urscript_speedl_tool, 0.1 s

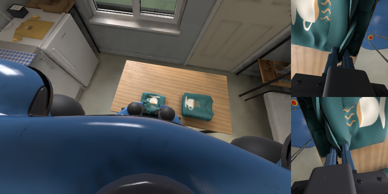R 110 737 170, 1 96 26, 20 -26 94, 14. L -32 738 190, 10 96 25, -18 26 -95, 14. Base. Camera 1620, 0 93 36, 100 0 0

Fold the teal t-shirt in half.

speedl(in_tool([0.005, -0.010, 0.008, 0.53, -0.02, 0.02]), a=5) # right
rq_move(189) # right
speedl(in_tool([0.002, 0.007, 0.008, -0.47, 0.00, -0.05]), a=5) # left
rq_move(187) # left
set_base([0.000, 0.000, 0.00])
